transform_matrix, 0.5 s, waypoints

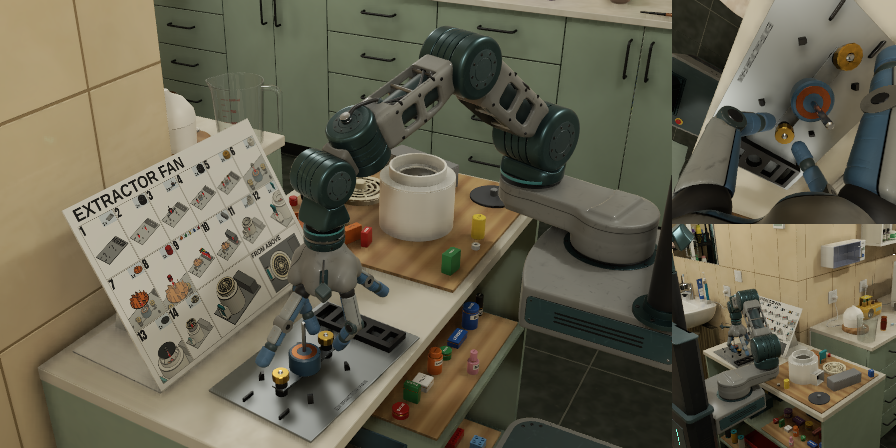R 380 411 50, 0 0 -100, 97 -25 0, 36, tips 0 -27 158, 125 0 137, 0 28 158, -127 0 136. Base. Camera -175 1287 797, 46 -75 -47, -86 -51 -1
matrix: 0.250 0.968 0.001 0.380 0.968 -0.250 0.002 0.411 0.002 0.001 -1.000 0.050; gripper: 0.036; thumb: 0.000 -0.027 0.158; index: 0.125 0.000 0.137; middle: 0.000 0.028 0.158; ring: -0.127 0.000 0.136
base: 0.000 0.000 0.000

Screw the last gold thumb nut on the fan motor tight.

matrix: -0.648 0.762 -0.002 0.381 0.762 0.648 0.001 0.411 0.002 -0.001 -1.000 0.049; gripper: 0.033; thumb: 0.000 -0.027 0.157; middle: 0.000 0.027 0.158; ring: -0.125 0.000 0.137
